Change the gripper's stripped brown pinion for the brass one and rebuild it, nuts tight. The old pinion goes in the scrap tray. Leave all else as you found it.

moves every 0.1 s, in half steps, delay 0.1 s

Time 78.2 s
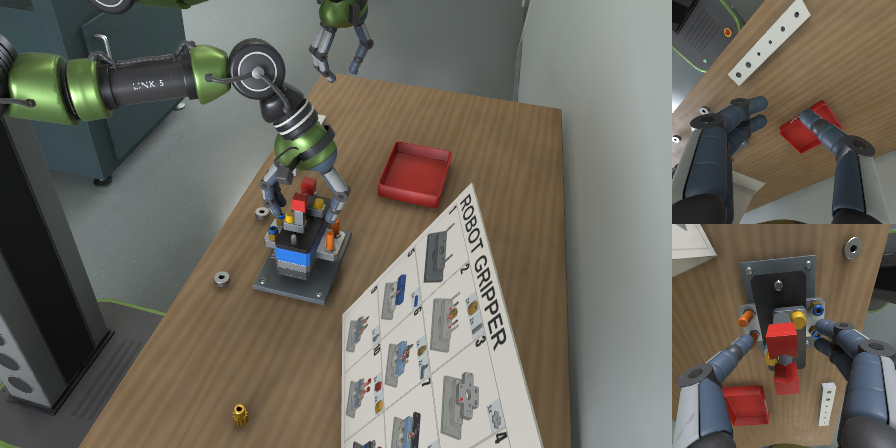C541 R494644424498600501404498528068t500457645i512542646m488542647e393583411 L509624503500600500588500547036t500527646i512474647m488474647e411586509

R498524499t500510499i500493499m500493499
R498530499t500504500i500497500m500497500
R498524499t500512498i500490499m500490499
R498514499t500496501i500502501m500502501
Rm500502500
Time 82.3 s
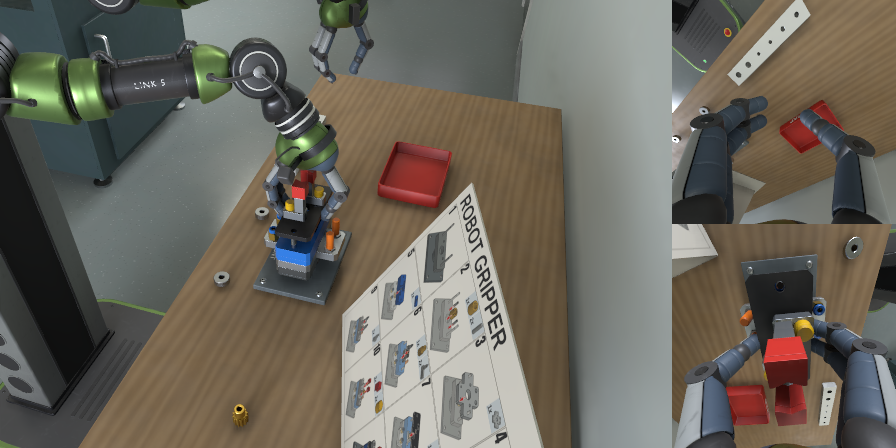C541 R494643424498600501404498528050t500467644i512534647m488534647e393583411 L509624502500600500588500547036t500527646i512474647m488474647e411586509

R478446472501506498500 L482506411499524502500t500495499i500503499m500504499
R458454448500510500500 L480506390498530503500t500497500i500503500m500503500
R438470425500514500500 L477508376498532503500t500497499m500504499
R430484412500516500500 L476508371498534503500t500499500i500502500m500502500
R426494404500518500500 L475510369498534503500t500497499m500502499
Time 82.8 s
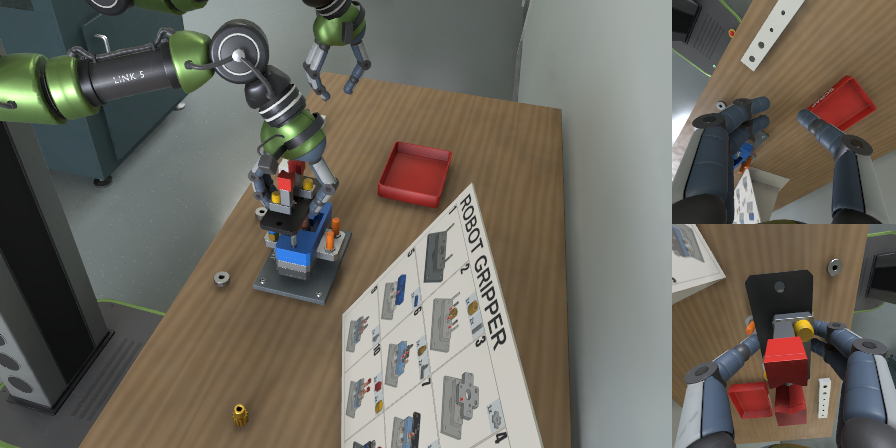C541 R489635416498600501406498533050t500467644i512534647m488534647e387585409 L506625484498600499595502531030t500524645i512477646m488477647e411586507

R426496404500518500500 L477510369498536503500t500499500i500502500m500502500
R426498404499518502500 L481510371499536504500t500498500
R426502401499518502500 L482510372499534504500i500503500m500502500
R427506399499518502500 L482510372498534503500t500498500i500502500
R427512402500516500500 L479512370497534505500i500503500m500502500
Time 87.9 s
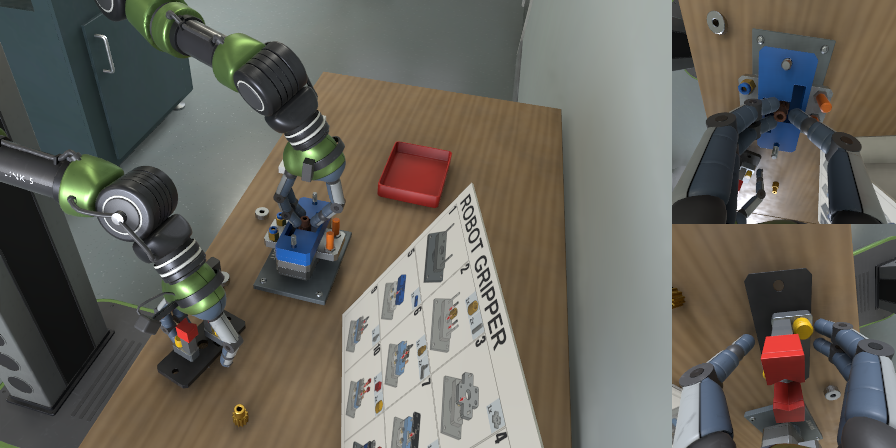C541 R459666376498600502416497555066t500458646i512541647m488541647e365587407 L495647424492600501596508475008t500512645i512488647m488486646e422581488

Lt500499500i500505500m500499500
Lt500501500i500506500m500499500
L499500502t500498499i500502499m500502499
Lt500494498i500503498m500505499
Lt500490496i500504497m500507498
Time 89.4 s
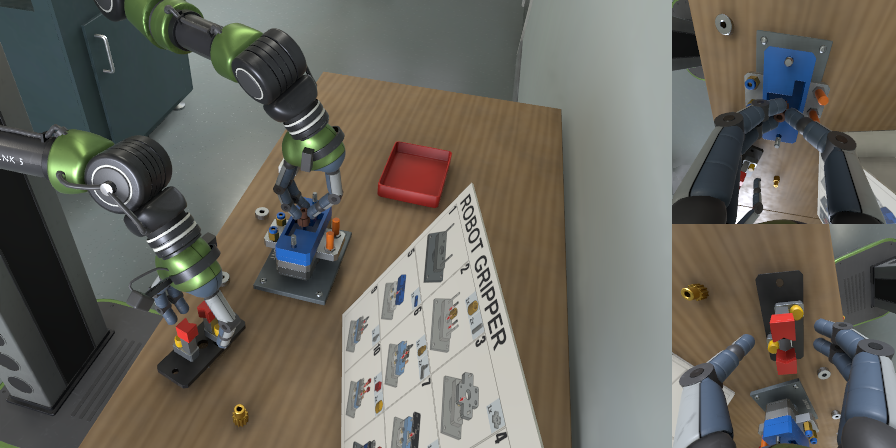C541 R459650376499600502416498555066t500458646i512541647m488541647e362587407 L495641424492600501596508475001t500509645i512494646m488487646e422581489

R532434447502520504500 L540464558500484500500
R551464421504528505500t500512500i500488500m500488500 L560490584500476500500
R562486405505532506500t500508500i500492500m500492500 L571504597500472500500m500509497
R561496403504532505500t500509498i500493499m500494499 L574510599500472500500
R553506410504530505500t500503500i500497500m500497500 L570510598500472500500t500493497i500503499
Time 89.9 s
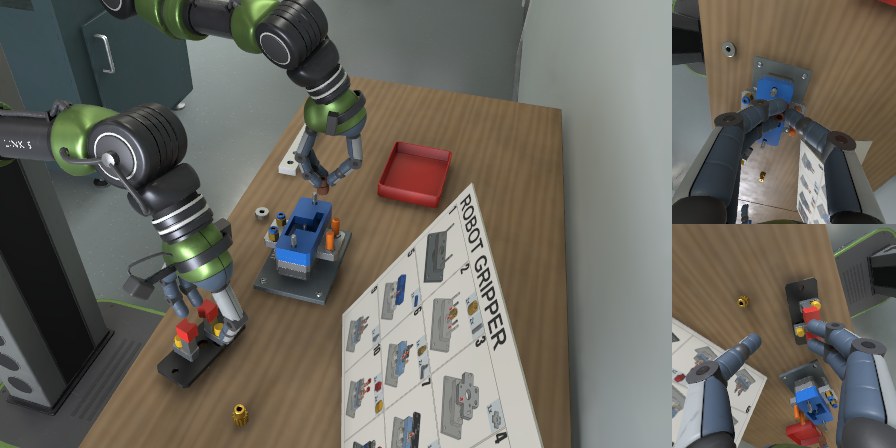C541 R469639362496600506427494568046t500468646i512531647m488531647e379586401 L506635438492600500599508489001t500509645i512494646m488487647e425581493

R537522431502524504500t500505500i500490500m500490500 L567510599501472498500
R520540458500514503500m500490500 L565510599501472498500
R508554481t500505500i500495500m500495500 L565512599501472498500
R502560497498502499500t500505500i500496500m500496500 L568512602500472500500
R500556503t500505500 L567518599500472500500
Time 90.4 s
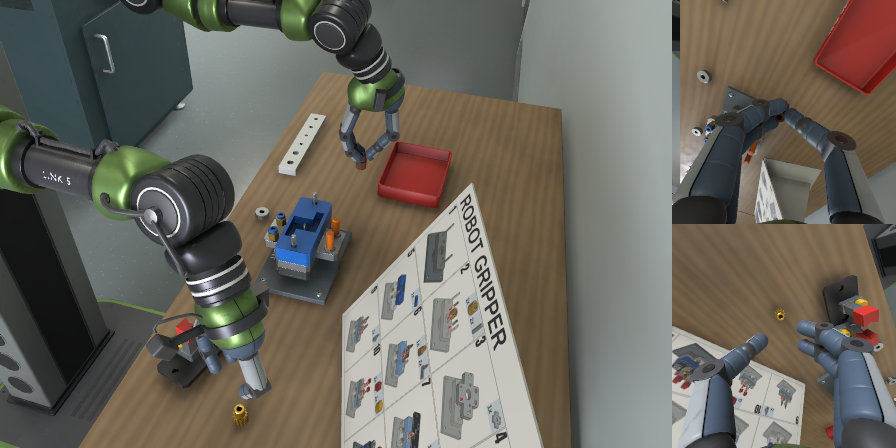C541 R475647349494600508437490577030t500475645i512522647m488522646e389584395 L522638460492600498599508511001t500509645i512494646m488487647e432580497

R499548504t500507498i500494499m500494499 L567524596500472500500
R499534502t500502500i500499500m500499500 L557538579501478498500
R499518502 L540554555501484498500
R497508500 L520560531i500501499m500510496
L505552513501496498500
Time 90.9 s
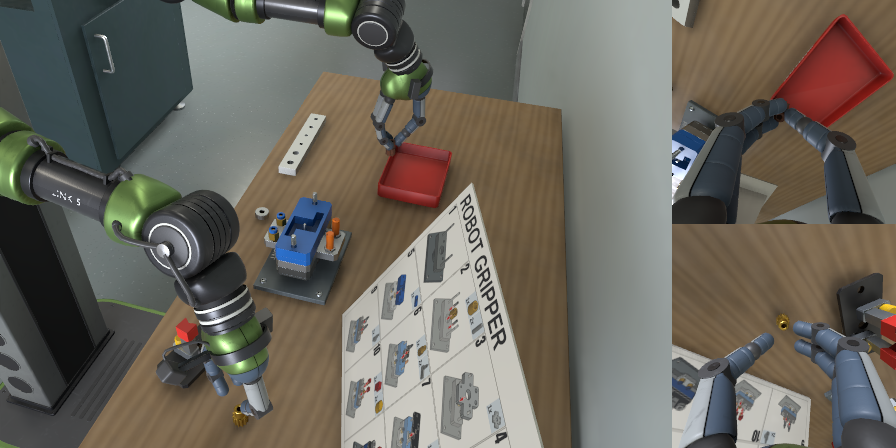C541 R476656350495600508438491578022t500480645i512519646m488519646e390583395 L534646477492600496596509527001t500509645i512494646m488487647e440576499

L499534504
L498518503
hold
hold
hold
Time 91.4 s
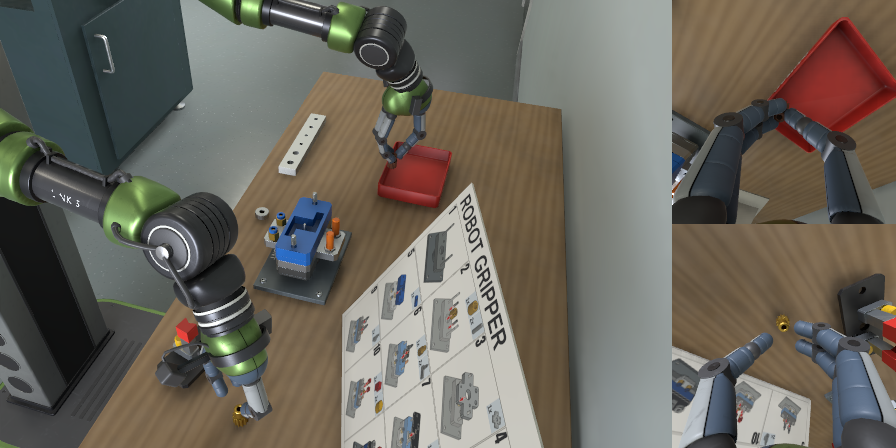C541 R476656350495600507437491578024t500479645i512520646m488520646e390583395 L536654479492600497595508529001t500509645i512494645m488487647e443575499

L507500497500508500500
L518500495500516500500
L531504495500526500500
L536512494500532500500
L530528496500526500500
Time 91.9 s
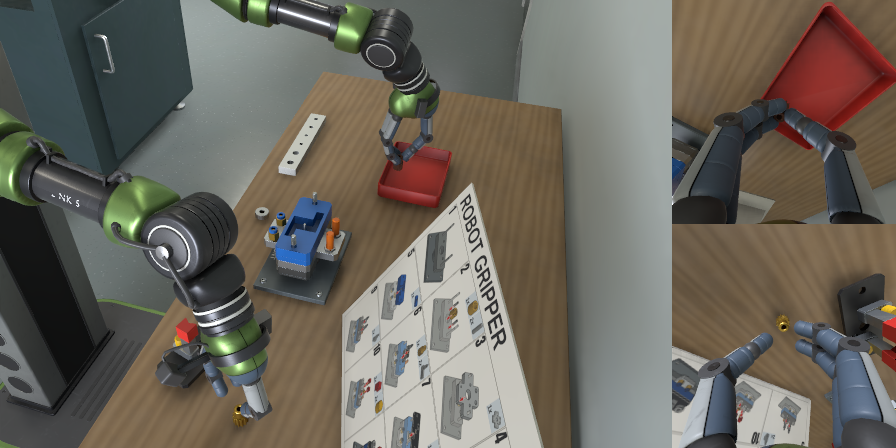C541 R476656350495600507437491578024t500479645i512520646m488520646e390583395 L539654478492600498598509518001t500509645i512494645m488487647e446573498

L517540497500516500500
L504540501i500501501m500511496
L497530500t500495498m500508497
L497518500t500498499i500501500m500503499
Lt500501500i500500499m500499500
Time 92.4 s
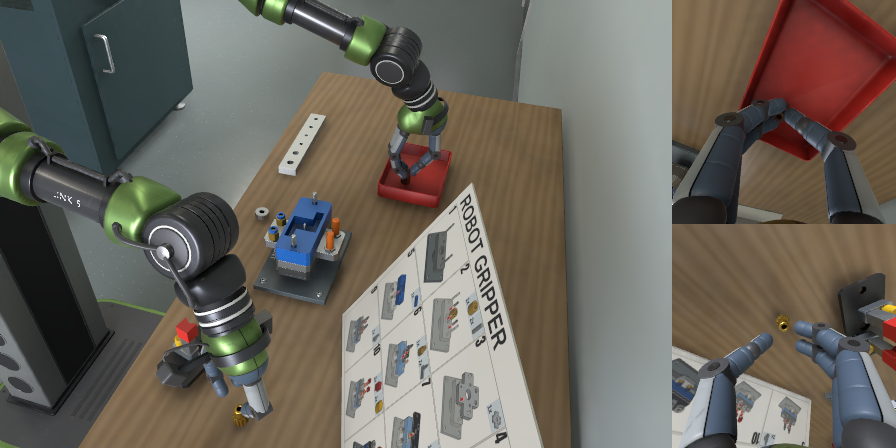C541 R476656350495600507437491578024t500479645i512520646m488520646e390583395 L543663477491600499599509509001t500509645i512494647m488487647e456566496

L499498502t500502500i500498499m500498500
Lt500503500i500496500m500497500
L496494502t500504500i500494500m500496500
Lt500511500i500486500m500490499
Li500487500
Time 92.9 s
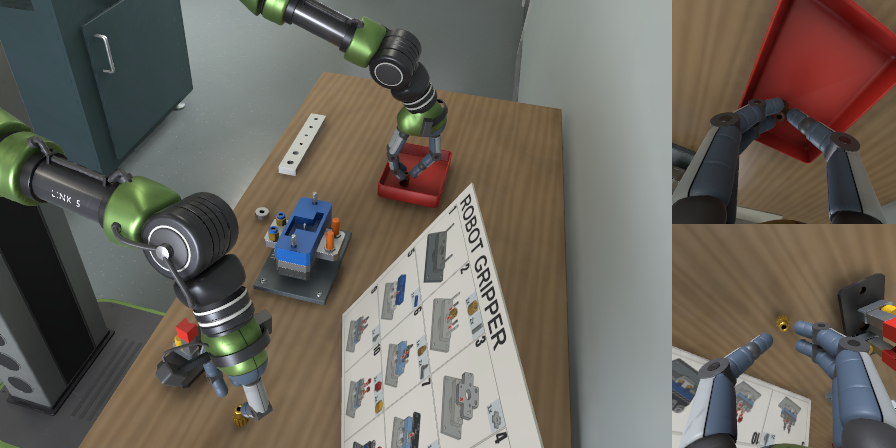C541 R476656350495600507437491578024t500479645i512520646m488520646e390583395 L543663477491600499599509509009t500513645i512490646m488483647e456566496

Li500491501m500496500
Lm500501500
R497500500
R497512500 Lm500502500
R497524500
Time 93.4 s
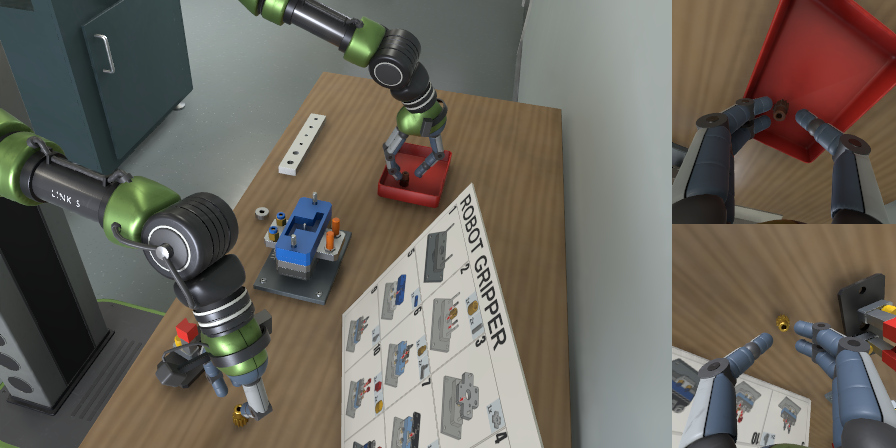C541 R476656350495600507437491578024t500479645i512520646m488520646e390583395 L543663477491600499599509509026t500522645i512479647m488478646e456566496

R498530499
R498530499
R498526499
R497522500
R497514500
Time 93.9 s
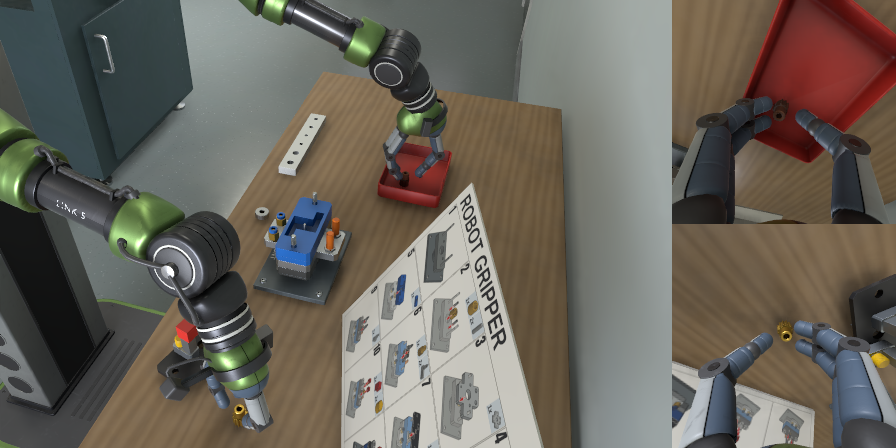C541 R476663349495600508438491578024t500479645i512520646m488520646e391583394 L543663477491600499599509509026t500522645i512479647m488479646e456566496

R499508502
hold
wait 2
Rt500505500i500495500m500495500
hold
Rt500505500i500495500
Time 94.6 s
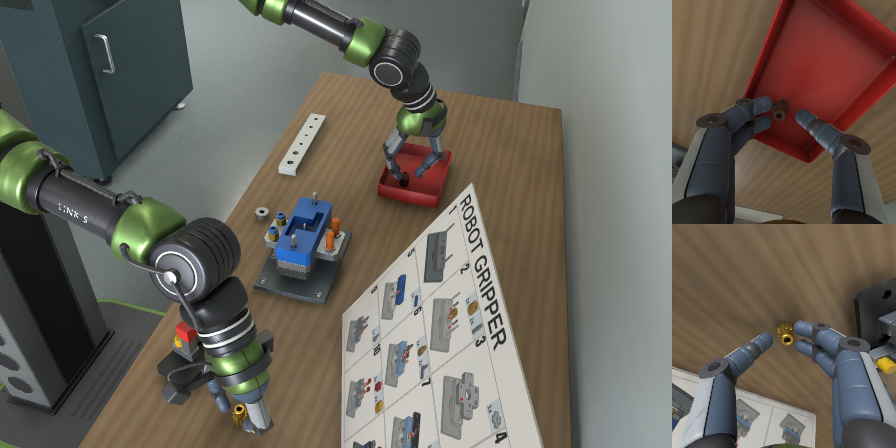C541 R476665350495600507437491578020t500481645i512518647m488518647e392583394 L543663477491600499599509509026t500522645i512479647m488479646e456566496

Rt500505500i500495500m500495500
Rt500505500i500495500m500495500
Rt500505500i500495500m500495500
Rt500505500i500495500m500495500
Rt500505500i500495500m500495500
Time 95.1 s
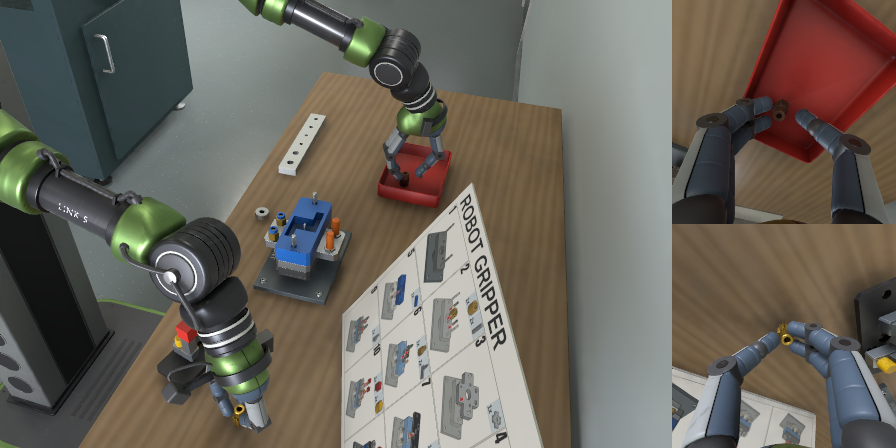C541 R476665350495600507437491578006t500488646i512511647m488512647e392583394 L543663477491600499599509509026t500522645i512479647m488479646e456566496

Rt500501499i500499499m500499499
Rt500504498i500497498m500497498
Rt500507496i500495497m500495497
Rt500509496i500494497m500494497
Ri500494498m500494498
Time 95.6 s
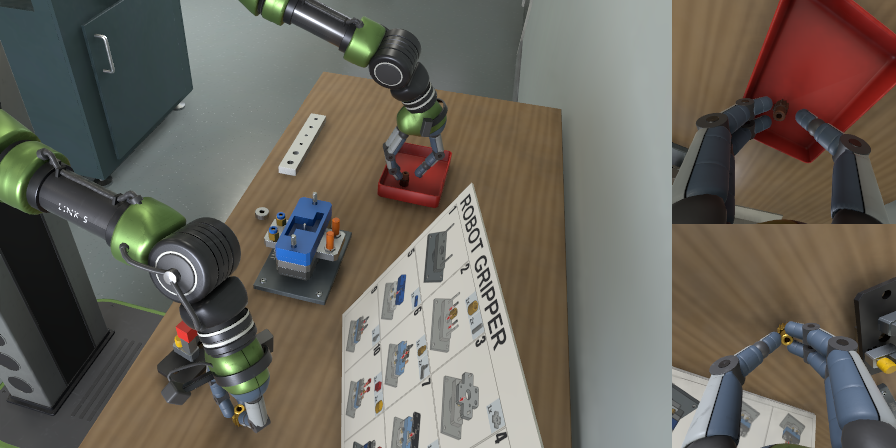C541 R476665350495600507437491578003t500490645i512510646m488510646e392583394 L543663477491600499599509509026t500522645i512479647m488479646e456566496

Rt500507497
R498488499 L499488502
R498472499 L498468503
R500452500 L498442503
R498438503 L495416504
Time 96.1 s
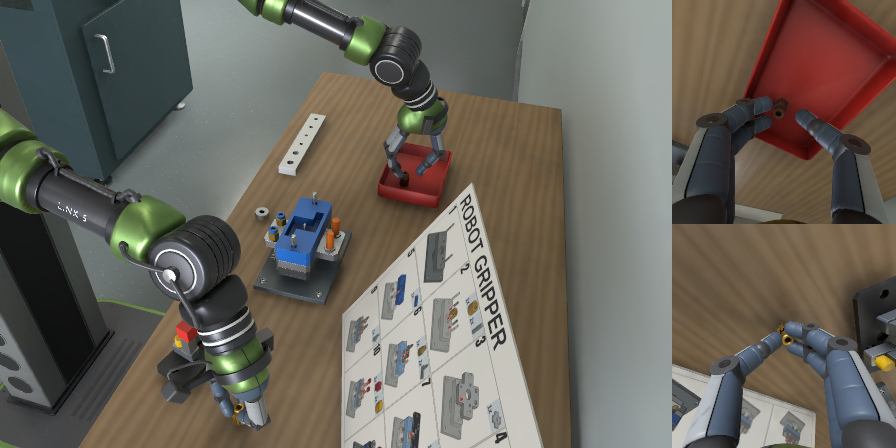C541 R476662349495600507437491578002t500490645i512509646m488510646e391583395 L543660478491600499599509509026t500522645i512479647m488479646e452569497

R497420505 L495396504
R497402505 L491388506498498499500
R501390513 L477392515501492498500
R504390530500494503500 L455406532501484498500
R510412559500488503500 L434426549502478497500
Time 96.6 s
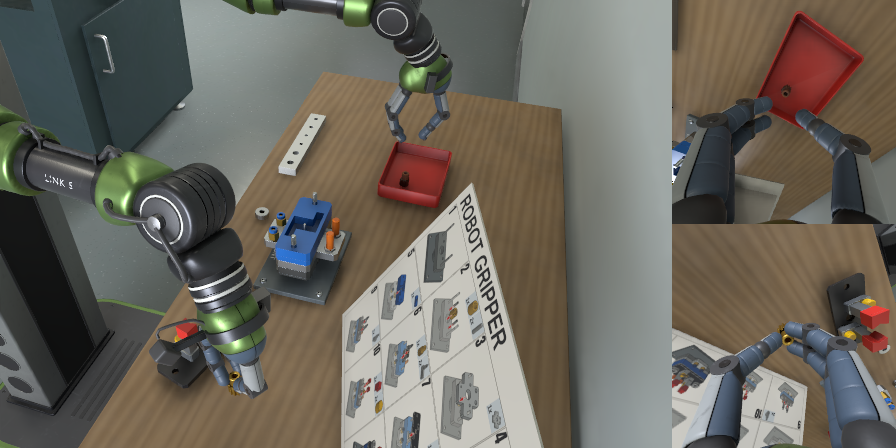C541 R476642351495600507437492578002t500490645i512509646m488510646e388584396 L541637479493600498599507511026t500522645i512479647m488479646e442575500

R519446587502480501500 L416450560501472496500
R526476609500476500500 L407466566502468494500
R529492618500474500500 L403474568503468495500
R531496622500474500500 L406476568503468495500
R531498622502472501500 L413478564503470495500
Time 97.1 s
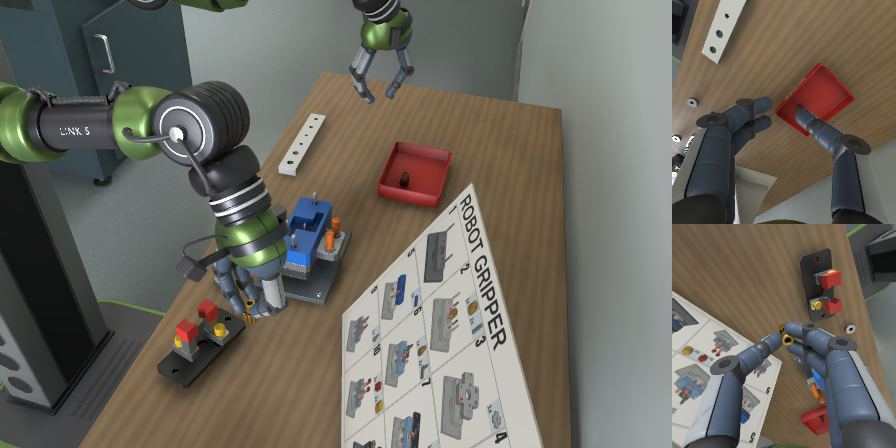C541 R481633369494600506427491568002t500490645i512509646m488510646e388584400 L524627491498600498595503531026t500522645i512479647m488479646e425583506

R531500622502472501500 L428482554504474498500
R530502624503472500500 L446488542504482498500
R530502624501474498500 L464492526503488500500
R528500623501474498500
R528498620501474498500
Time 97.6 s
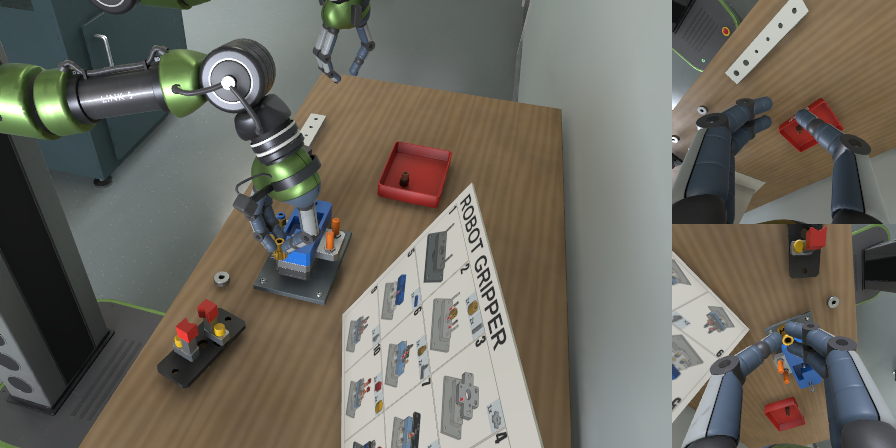C541 R488633397492600505414491551002t500490645i512509646m488510646e391584406 L510624503501600500588499547026t500522645i512479647m488479646e411586509

R527498617503474500500
R523508602502476501500
R517520576500482500500
R509532546501488498500
R502534521
